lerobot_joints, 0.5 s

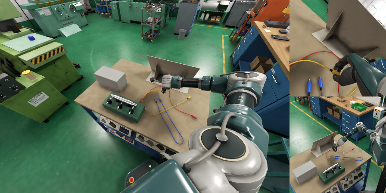R joints 59 76 -87 102 36 -64 97, 488 -441 88, 0 1 -100, 64 -77 -1, 10, tips 15 34 125, 24 59 126, 6 60 125, -10 42 56, -22 42 51. Torso joints 823. Base. Head -30 52. Camera 113 -47 688, 53 -30 -79, -50 -87 -1
{"j1.pos": 59.4, "j2.pos": 75.8, "j3.pos": -87.1, "j4.pos": 101.9, "j5.pos": 35.8, "j6.pos": -64.0, "j7.pos": 96.9, "grip.pos": 11, "thumb_x.pos": 14.8, "thumb_y.pos": 33.8, "thumb_z.pos": 124.7, "index_x.pos": 24.0, "index_y.pos": 58.7, "index_z.pos": 125.8, "middle_x.pos": 6.1, "middle_y.pos": 59.8, "middle_z.pos": 125.3, "ring_x.pos": -9.9, "ring_y.pos": 42.4, "ring_z.pos": 56.0, "little_x.pos": -21.6, "little_y.pos": 41.6, "little_z.pos": 50.7, "t1.pos": 823.2, "forward.pos": 0.0, "left.pos": 0.0, "turn_left.pos": 0.0, "pan.pos": -30.0, "tilt.pos": 52.1}

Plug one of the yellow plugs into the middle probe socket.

{"j1.pos": 59.1, "j2.pos": 76.7, "j3.pos": -87.1, "j4.pos": 102.4, "j5.pos": 35.8, "j6.pos": -63.2, "j7.pos": 96.9, "grip.pos": 0, "thumb_x.pos": 15.9, "thumb_y.pos": 45.3, "thumb_z.pos": 121.4, "index_x.pos": 23.1, "index_y.pos": 52.9, "index_z.pos": 124.2, "middle_x.pos": 6.5, "middle_y.pos": 55.5, "middle_z.pos": 123.7, "ring_x.pos": -10.0, "ring_y.pos": 42.6, "ring_z.pos": 56.0, "little_x.pos": -20.8, "little_y.pos": 40.8, "little_z.pos": 51.1, "t1.pos": 823.2, "forward.pos": 61.6, "left.pos": 39.6, "turn_left.pos": 0.1, "pan.pos": -29.8, "tilt.pos": 52.0}
